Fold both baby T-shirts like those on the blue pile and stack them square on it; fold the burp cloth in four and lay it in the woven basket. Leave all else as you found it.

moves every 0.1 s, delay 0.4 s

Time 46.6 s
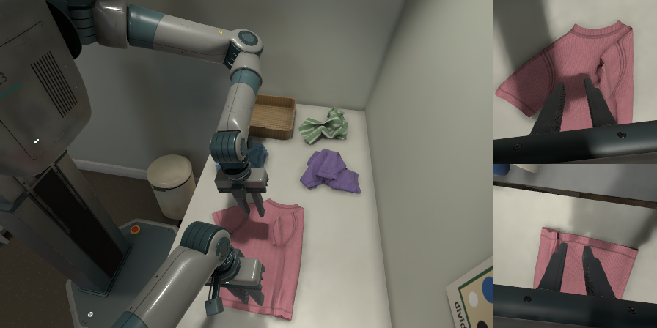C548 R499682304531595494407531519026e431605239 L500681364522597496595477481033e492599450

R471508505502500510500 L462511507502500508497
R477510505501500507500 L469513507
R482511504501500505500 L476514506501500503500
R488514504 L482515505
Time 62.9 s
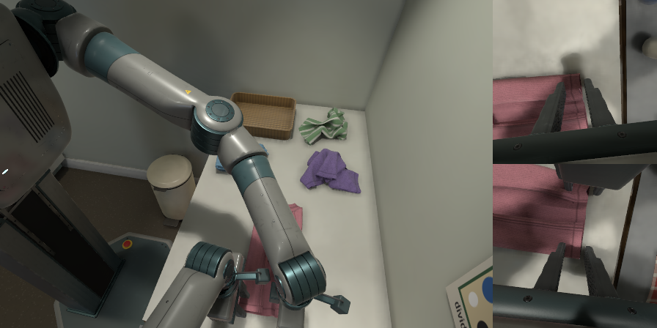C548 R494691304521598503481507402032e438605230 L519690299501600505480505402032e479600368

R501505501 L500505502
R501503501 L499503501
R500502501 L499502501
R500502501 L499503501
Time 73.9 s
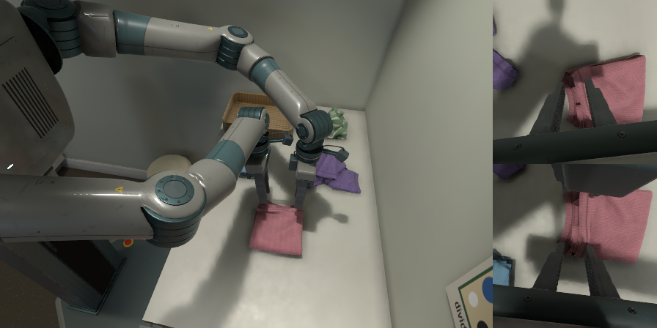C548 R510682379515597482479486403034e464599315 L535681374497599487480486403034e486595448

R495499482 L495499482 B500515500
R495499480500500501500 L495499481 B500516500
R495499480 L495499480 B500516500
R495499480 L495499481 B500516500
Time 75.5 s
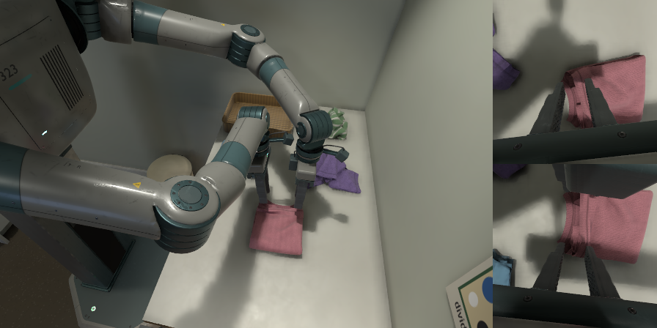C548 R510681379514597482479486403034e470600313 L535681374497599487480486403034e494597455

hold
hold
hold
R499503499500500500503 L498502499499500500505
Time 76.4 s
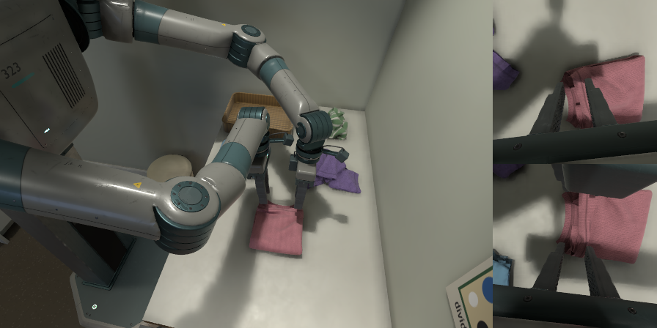C548 R510682378514597482479485403037e470600312 L535681373497599486480486403039e494597455

R499513495498501502500 L495515495
R498511496499500502500 L496511497498500500500
L497506498
L498502499
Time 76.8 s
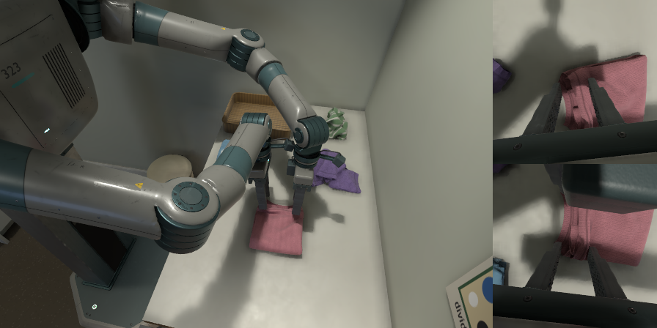C548 R510687377511598481480483404045e469602314 L534686372497599484480484403045e493601454

R499500499
hold
hold
hold
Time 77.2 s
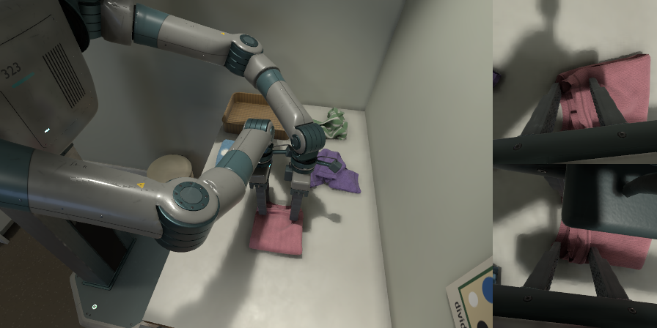C548 R510691376508597479480481404048e468604315 L532691371497598481480481404048e492604454

R499500499 L499500499
R499501499 L499501499
R499502498 L499502499
R499502498 L499502499
R499502499 L498502499
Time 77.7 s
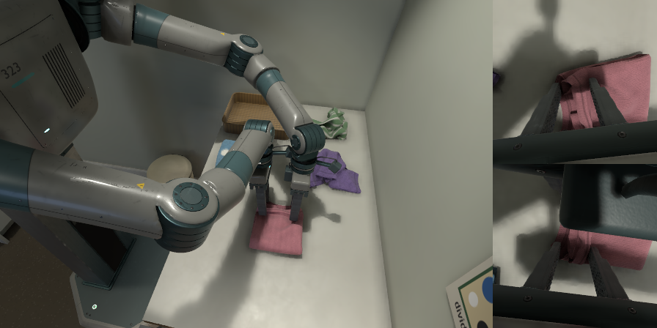C548 R510692376508597479480481404048e468604315 L532691371497598481480481404048e492604454

R499502499 L498502499
R499502499 L499502499
L499502499
R499501499
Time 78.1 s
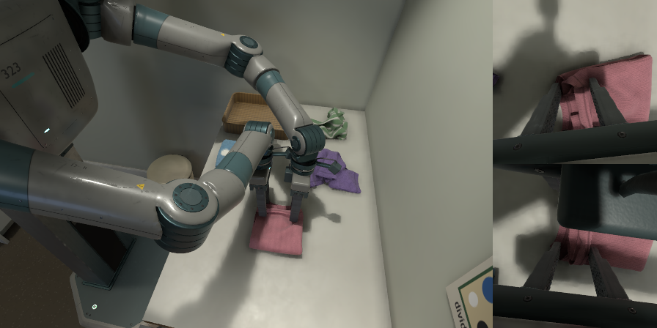C548 R510693376508597479480481404048e468605315 L532692370497598481480481404048e492605454

hold
hold
hold
L499502499
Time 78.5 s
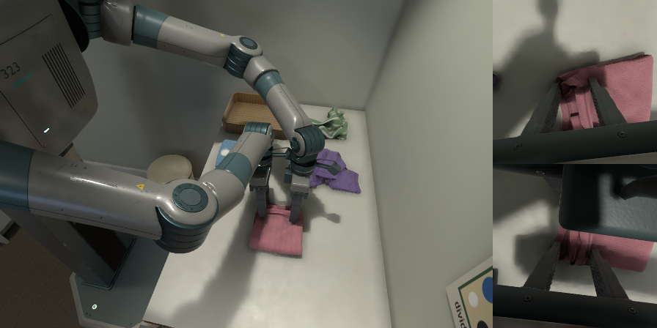C548 R510693376509597479480481404048e468605315 L532693370497598481480481404048e492605453

R499501498498501501493 L499502498499499501492
R499502497496501501500 L498502497497499501500
R499501496495501501494 L498501496495500502490
R499501494494500501500 L497501496493500502500
R498501494493500502494 L498501496493500502492
R498501494491501502500 L497501495492500501500
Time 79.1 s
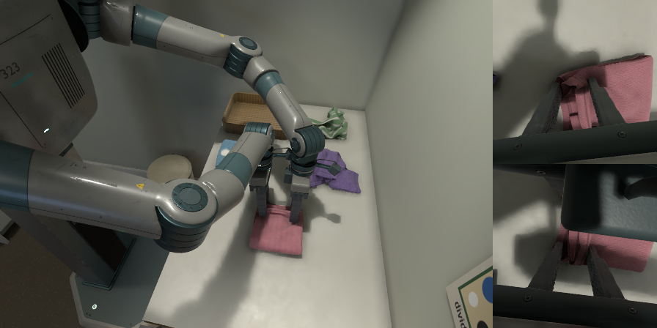C548 R510693375508597478479480404041e468605316 L532693370496598481481481404040e492605453

R498500494491501502494 L497501495491500501495
R498501494490501502500 L497502495491500502500
R498500494490500502494 L498501496490500502493
R497501495489500502500 L498501495490500502500
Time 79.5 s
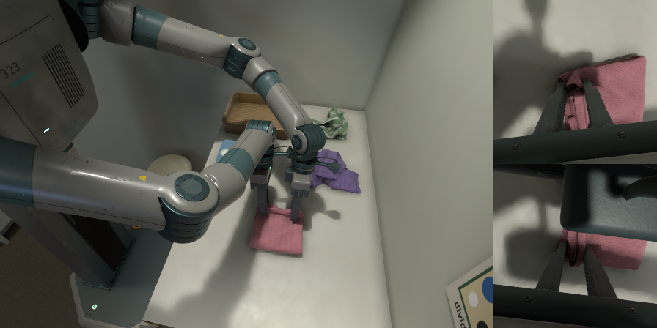C548 R510693374506596472480473406029e468605319 L532693369494596474482473405029e491607455

R497500494490501502493 L498501496490500502494
R497500495492501501500 L497501495492500502500
R498500495494500501496 L498501496494500501495
R498500495 L498501496
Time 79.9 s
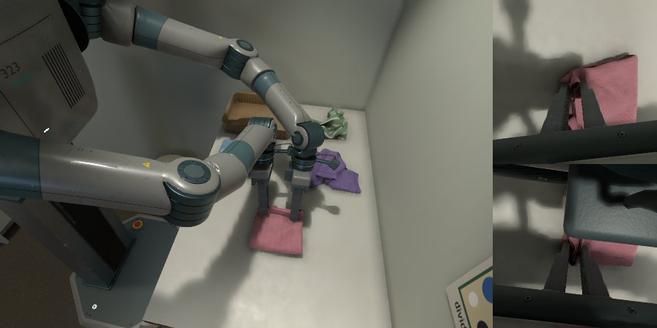C548 R509693373504592461480462410017e469604327 L532693368493593463482462409017e489610459

L498501497499500500495
L498501497500500500495
hold
R499501498 L498501499
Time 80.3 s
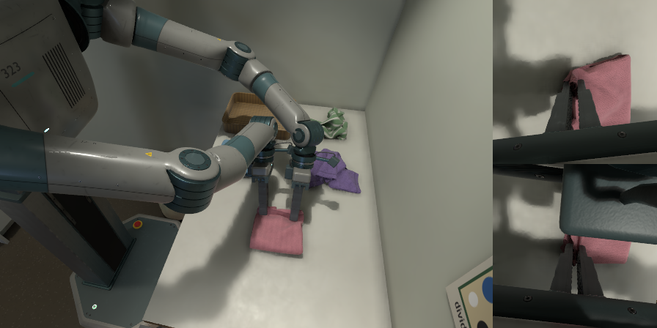C548 R509693371502588452480453414008e468604333 L532693366491589454483454413010e487613462

hold
L498502499
hold
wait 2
L498501499500500501500
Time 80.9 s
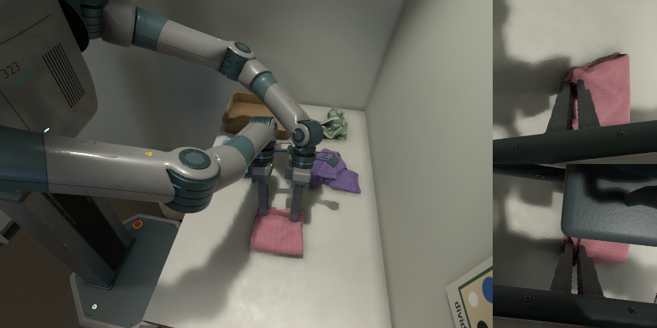C548 R509693371502587451480453414008e468604334 L532692366491588454483453413008e487613462

hold
L498502499
hold
hold
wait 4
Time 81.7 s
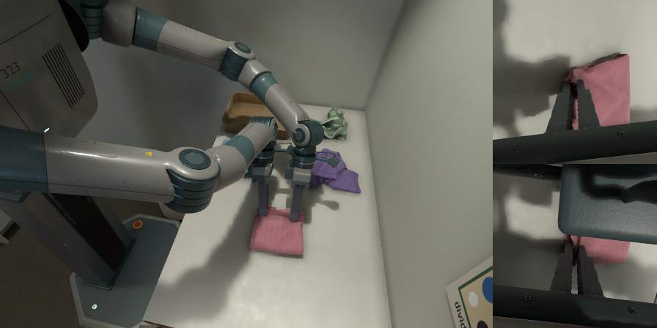C548 R509693371502587451480453414008e468604334 L532692366491588454483453413008e487613462

R498502499
hold
hold
R499501499
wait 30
R498496497501500499500 L498496498501500500500
R498490495502500499500 L498489497502500499500
R498482494504500499500 L497483496504500499500
R498478494505501499500 L497478495505500499500
R498476495506500499500 L497475495506501499500
R498476494507500499500 L497475495507501499500
R497478494507500499500 L498477496507500498500
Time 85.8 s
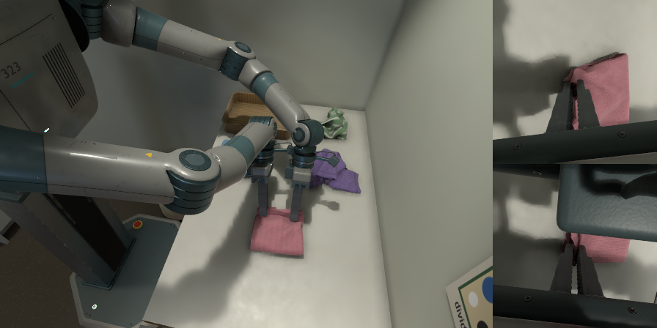C548 R509692370503588452480453414008e469603332 L531691366491589455483454413008e487612462

R497481495507500499500 L498480496507500498500
R497488497 L498487497
L498493498502500500500
L499498500
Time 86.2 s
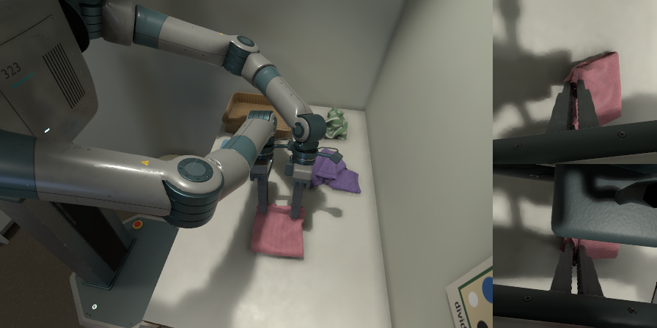C548 R509684368504591459479460411008e471599322 L531683364492592461482460410008e490607460

R499499500500500500500
hold
R499499499
hold
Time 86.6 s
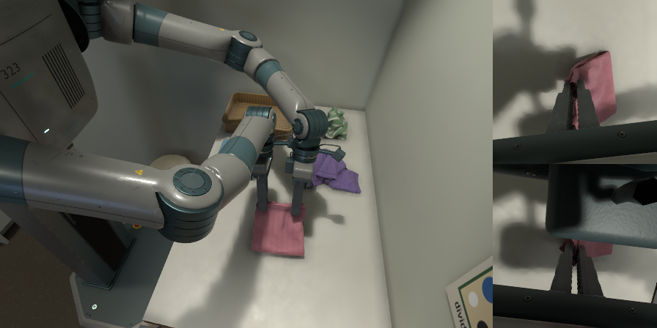C548 R508679367505593464479466408008e471596316 L530678363493594467481466408008e492603458

hold
R498493498502499500500 L498492498502500499500
R496485497504499499500 L498485498504499499500
R494475495506498499500 L496475497506498498500
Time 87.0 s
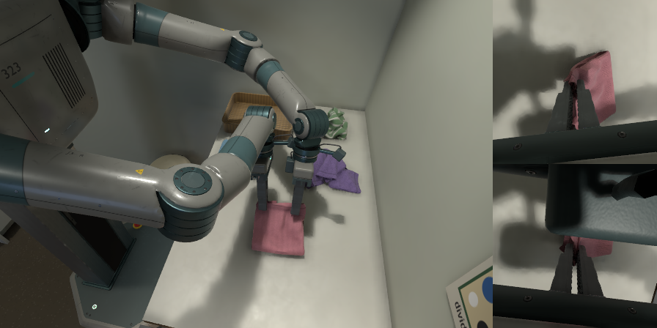C548 R508679367505593464479466408008e471596316 L531678363493594467481466408008e492603458

R492468494508497498500 L493469498508497498500e509476490
R491464493509495498500 L491464498510495498500
R491462495510493499500 L491463499511494499500
R491468496511491500500e495490467 L490469501511492500500
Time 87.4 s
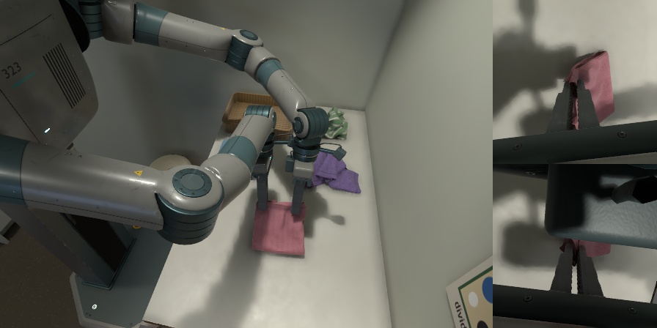C548 R508677367506594466480468407008e471594313 L531676363494595468481468407008e493601457

R491474497510490501500 L490475503510490501500
R489480498509489501500 L488480507510488501500
R487482500509487501500 L486481510509486501500
R485483500509485501500 L484483513509484501500
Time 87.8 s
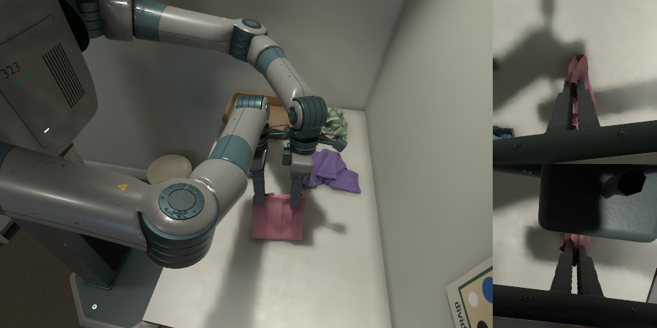C548 R505665365510597477485479404008e471588301 L528664362498598479486479403008e496592455

R484484500508484501500 L483484514508483501500
R484486500508484501500 L483487515508482501500
R484489501507484502500 L483489515508481501500
R485491501507484502500 L482491516508481501500
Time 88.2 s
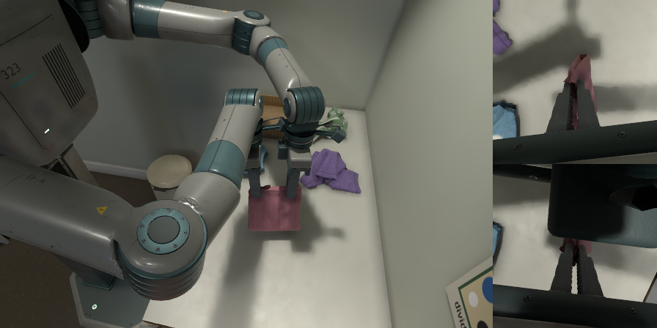C548 R502657364512599491499491400008e469585290 L524656364499600490500490400008e498586452

R486493502507484502500 L481493517508481502500e501493500
R486495502508485502500 L481494516507482502500
R486497502507486502500 L481495515507483502500
R486498502507486503500 L481496514507483503500
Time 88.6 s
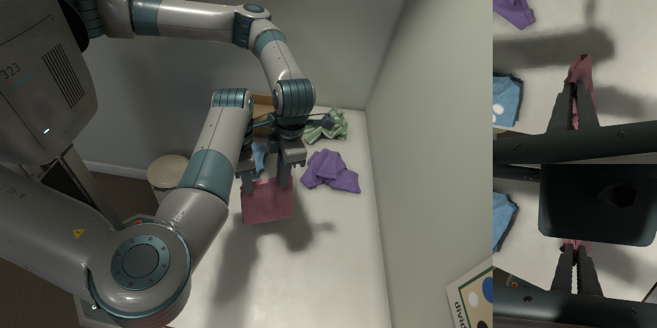C548 R496652365511599503519501402007e465584281 L519651370499600500523500403008e498582452

R486498503506486504500 L481497513507483504500
R487498503506485504500 L480498513506483504500
R488498503506486505500 L479498514506483504500
R488499503505486505500 L478498514505483505500
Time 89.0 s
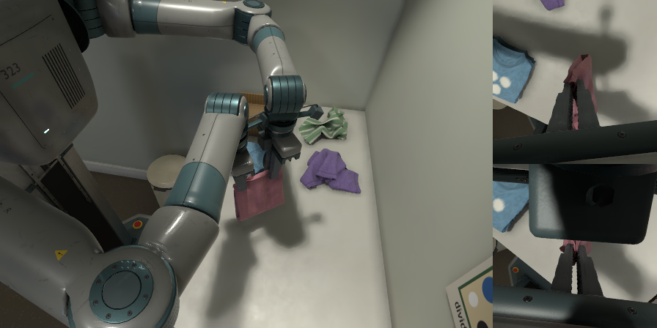C548 R492650365507599514537510408007e462585275 L512649375496600508544509411008e498580453

R489499503504486506500 L478499513505483505500
R489500503504487505500 L480499512504485505500
R491500502503489505500 L482499512503487504500
R493499501502492504500 L487499509503489503500
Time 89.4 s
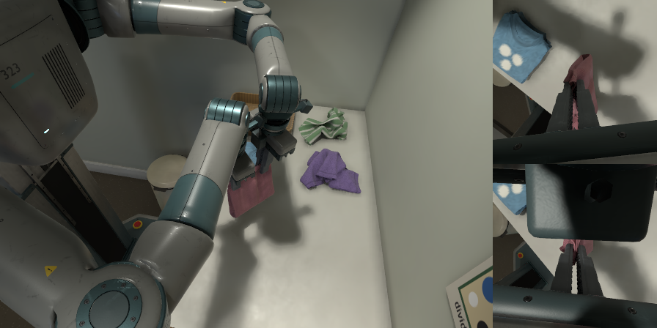C548 R487649366499598522552519417007e460587271 L505649380490598514561518423008e498581454

R495498501502494503500 L490499506502492503500
L494499503
L497499502
hold
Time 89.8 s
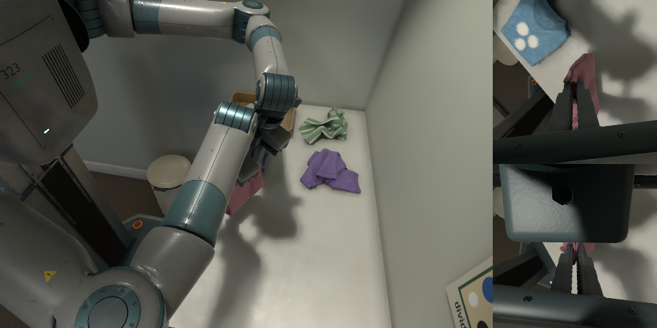C548 R484650367489596526564527428007e459589271 L498649385481597516573525437008e497582458

hold
hold
hold
B500500504
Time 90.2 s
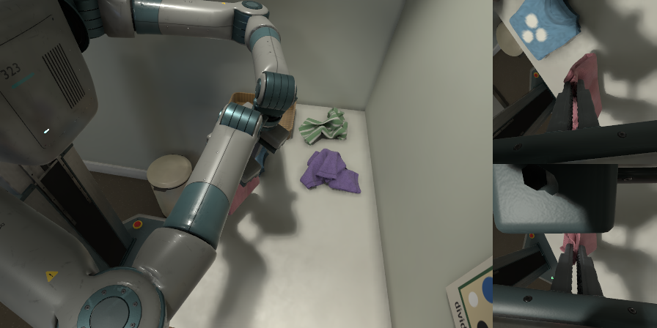C548 R483649367485595527566530431007e459589271 L496649386477596517577528443008e497583459

B500500515
B500500530
L499499501500499500500 B500500544
L499499502 B500500556
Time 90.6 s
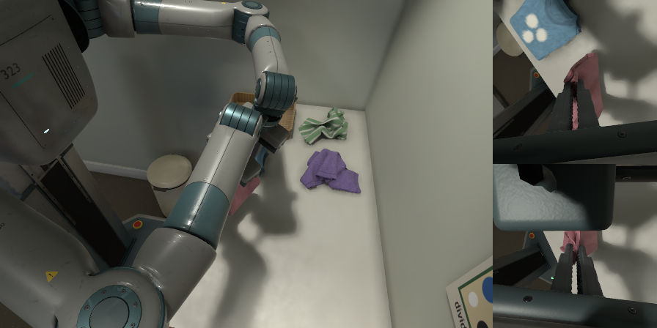C548 R483649367485595527566530431007e459589271 L496649386477596517577528443008e497583459

B500500564
B500500569
B500500569
B500500565
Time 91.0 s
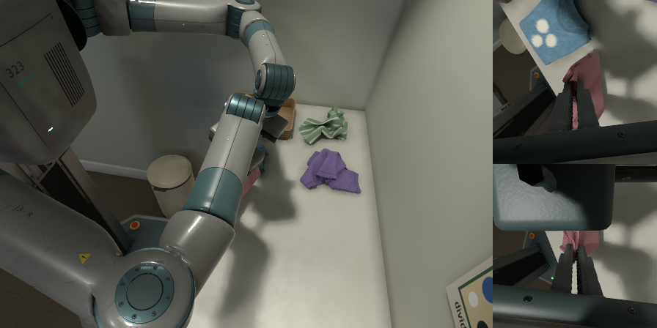C548 R484649377483595526572530437007e469590280 L495649397476596515581528449008e490583470

B500500557
B500500545
B500500531
B500500516
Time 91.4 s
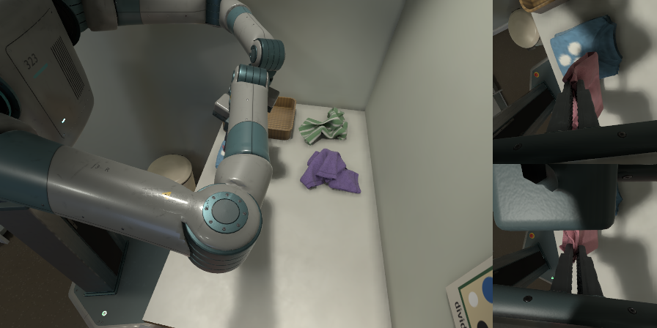C548 R483649402478595521583530453007e488589303 L490649424473596509590528467008e470583494

hold
hold
hold
hold
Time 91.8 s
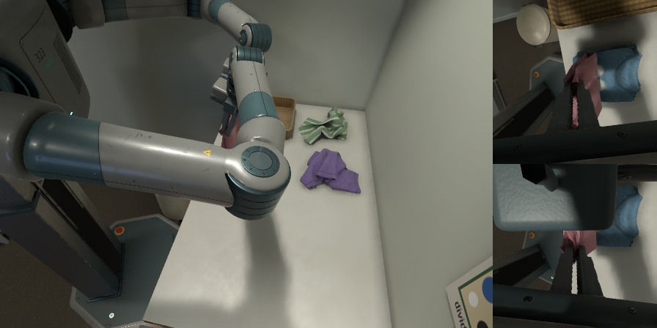C548 R479649419475595518589530465007e498589322 L483649442472596505594528480008e454583508

hold
R495499500 L496499500
R492500500 L493499499
R486500500 L488499500
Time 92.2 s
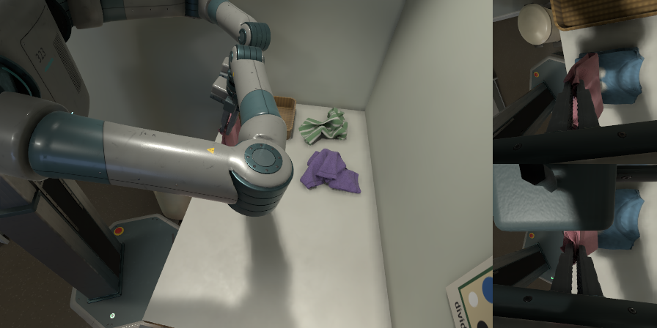C548 R479649419475595518589530466007e499589323 L483649442472596505594528481008e453583509

R482501500 L485500501
R479502500 L481502502500500499500
R478504501500499499500 L479505501
R478505502 L479507502
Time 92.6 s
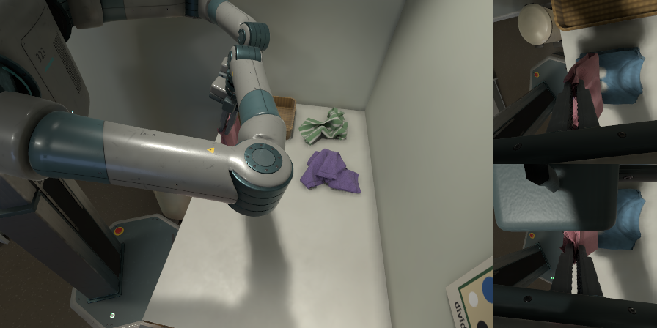C548 R478649420475595518589530466007e498590323 L482649442472596505594528481008e453583509

R478507503 L480509503
R481511503 L483513504
R486514502 L487515503
R497512499 L496514500
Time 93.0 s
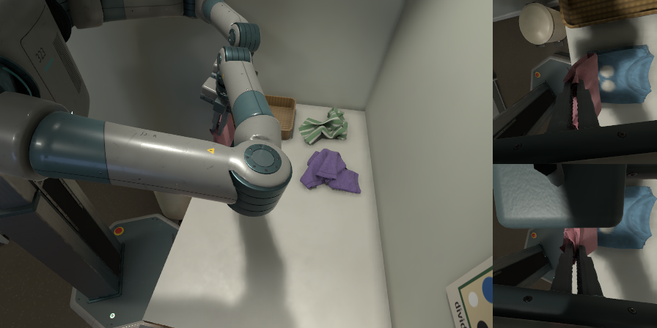C548 R472650420476595518589529466007e498591324 L476650443473596505594527480008e450584512

R507508496 L506510497501499500500
R518506495 L518505496
R524505495 L525503495
R527504494 L527503494
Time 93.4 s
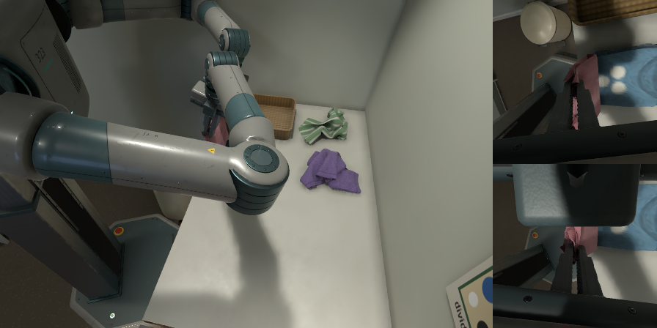C548 R465654421476595518590529466007e498594326 L470654444473596505594527480008e447587515

R527503494 L526504493
R524505494 L524506494
R521507495 L522508494
R519510495 L520510495
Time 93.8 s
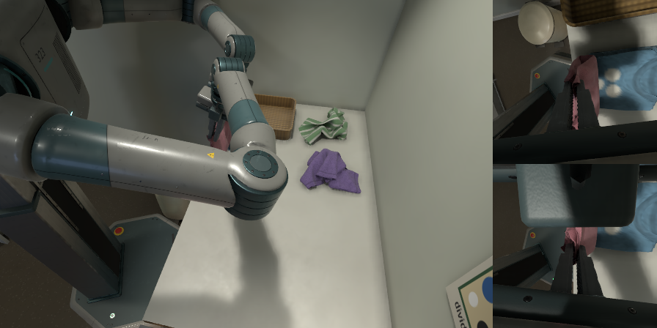C548 R470657420476595518590529467007e497595324 L475657443473596506594528481008e449589512

R518511495 L519511496
R518513495 L518513497
R518514496 L517515496
R517516496499501500500 L515516496
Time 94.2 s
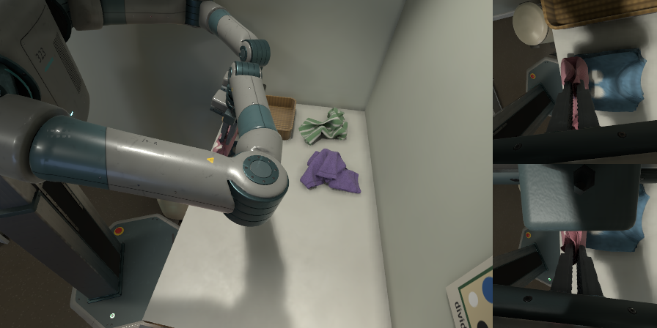C548 R479659418475595518590529467007e497595321 L484660441472596506594528481008e453590506

R516517496 L514516495
R514518496 L514517497e506504487
R513519496500501499500 L514518498e505506487
R511519496 L512519498e505508486
